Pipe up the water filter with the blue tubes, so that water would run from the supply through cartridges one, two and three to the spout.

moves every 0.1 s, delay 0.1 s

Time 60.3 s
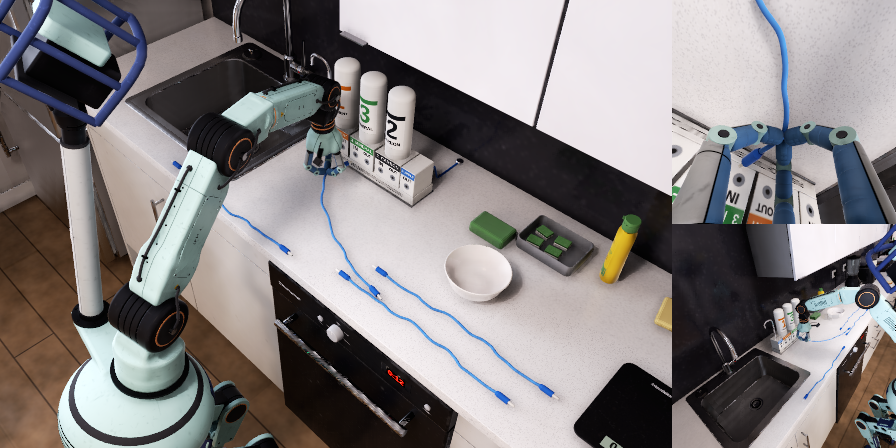C545 R493780577504600504423501564002t500490634i507505634m492504633e443700504

R502499501500497500500
R504499502500495500500
R504499502500494499500
R505499502500493499500
R505499503500493500500
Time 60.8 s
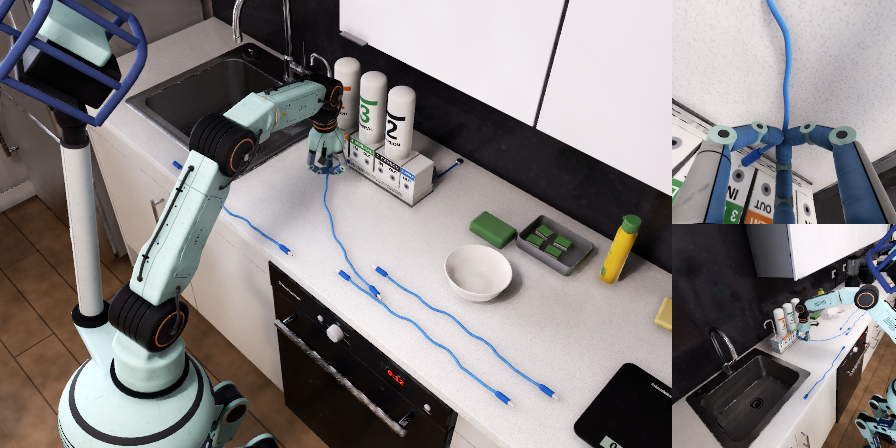C545 R495780578505600504417501556002t500490634i507505634m492504633e444701505

R504499502500493500500
R503499502500494499500
R503499501500495499500
R502500501499496500500
R502500501
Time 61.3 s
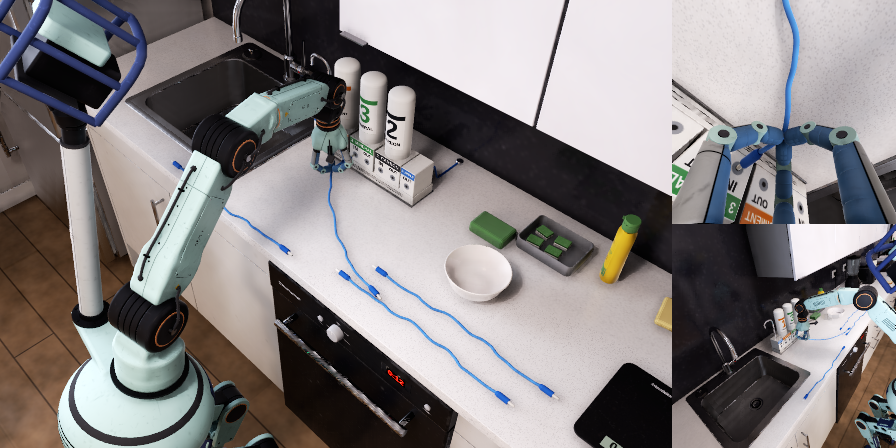C545 R497780579505600504412502547002t500490634i507505634m492504633e445703506

hold
hold
hold
R499501500
R499502501
R500502501
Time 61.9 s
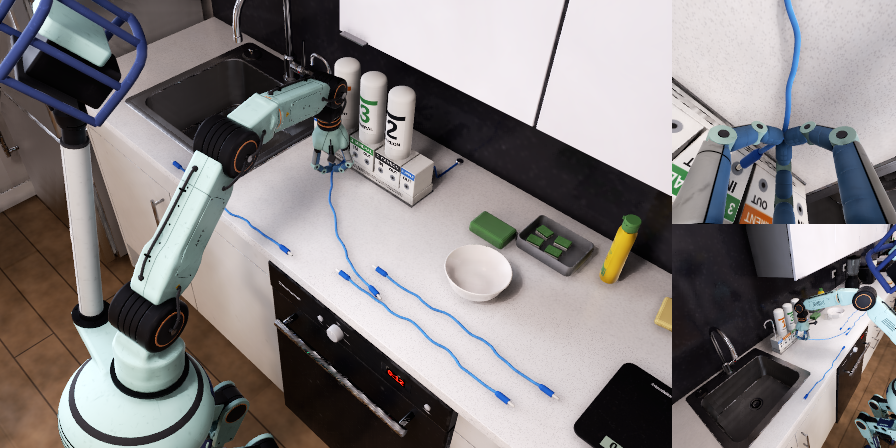C545 R497780579504600504412502547002t500490634i507505634m492504633e445703506

R501502501
R501501501
R501501501
hold
hold
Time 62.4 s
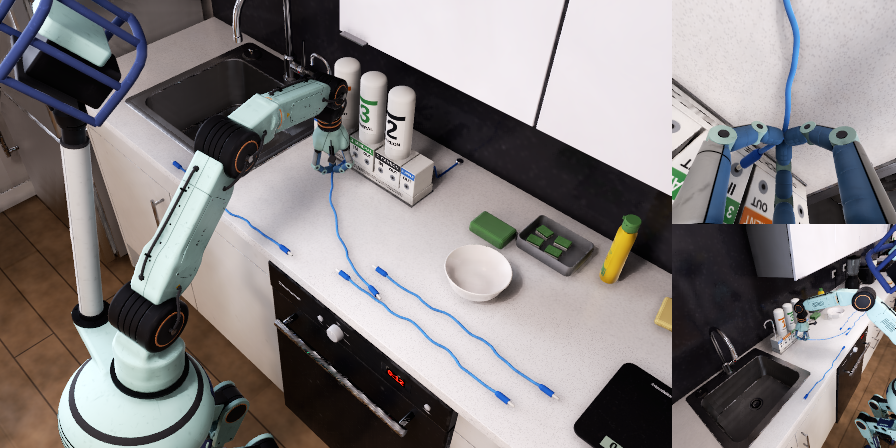C545 R497781580504600504412502547002t500490634i507505634m492504633e446704507

R500500500
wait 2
R500500501
hold
R500500502
hold
R501500501
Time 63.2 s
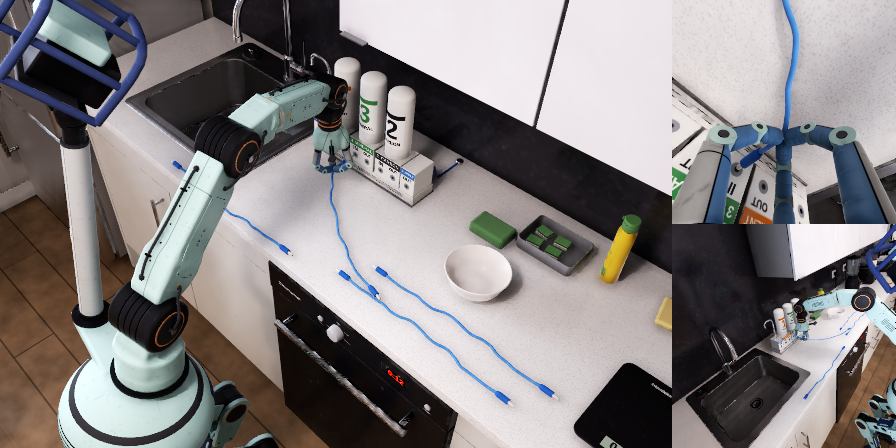C545 R497781580505600504412502547002t500490634i507505634m492504633e446704507

R502499501
R502499501
R501499501
R502499501
R502499502
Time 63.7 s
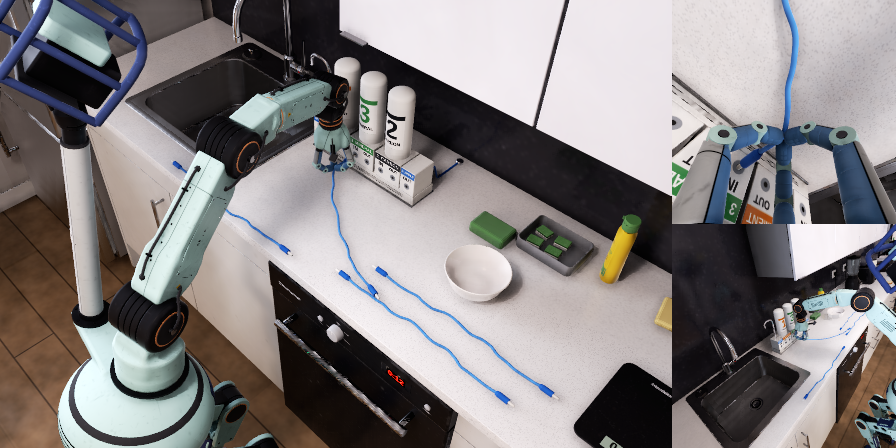C545 R498780581504600504412502547002t500490634i507505634m492504634e446705508

hold
hold
R500500500
hold
hold
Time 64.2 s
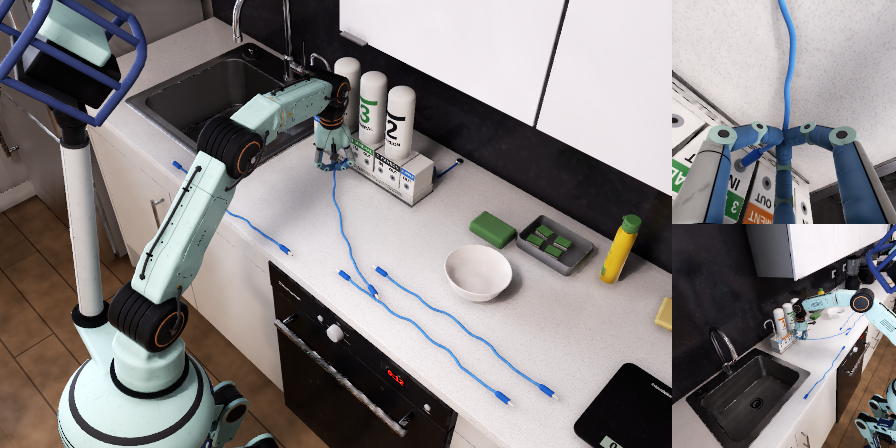C545 R499780581504600504412502547002t500490634i507505634m492504633e447705508

hold
R501500501
R501500502
R502500502
R502500503
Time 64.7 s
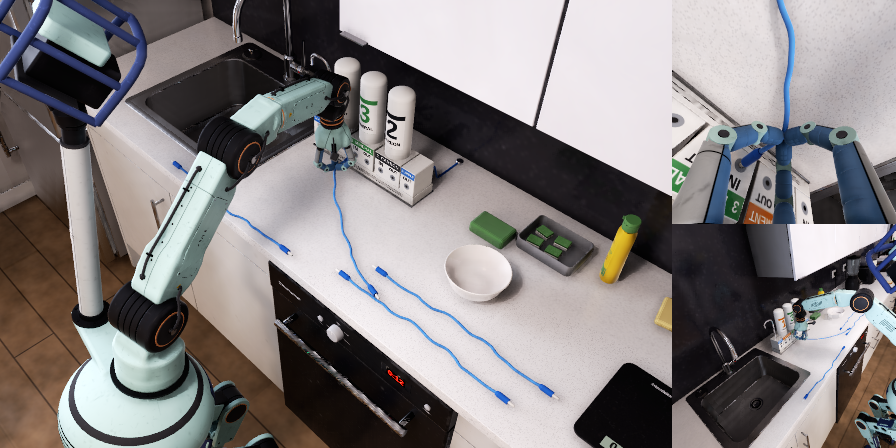C545 R499780582504600504412502547002t500490634i507505634m492504633e447706509

R502500503
R502501503
R503501503
hold
R502500502
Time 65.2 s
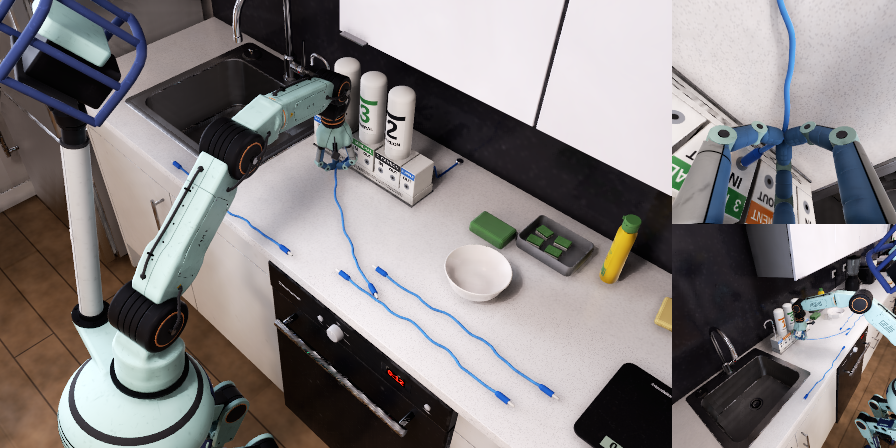C545 R500781583504600504412502547002t500490634i507505634m492504633e448707510

hold
hold
hold
R502500501
R503500502
R504500502
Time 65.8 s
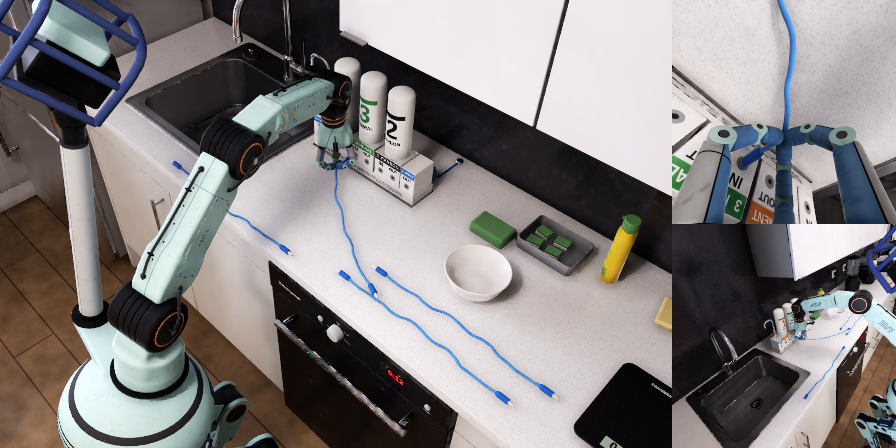C545 R500781583504600504412502547002t500491634i507505634m493504633e448708510

R504500503
hold
R503500503
hold
hold
